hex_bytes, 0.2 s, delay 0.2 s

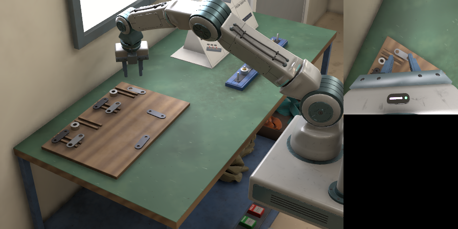R -154 971 1630, -2 98 20, 99 -1 11, 41. Base. Camera 1058, -1 58 82, 100 2 0

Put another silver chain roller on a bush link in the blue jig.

7736FA8557E5832893A14800800800
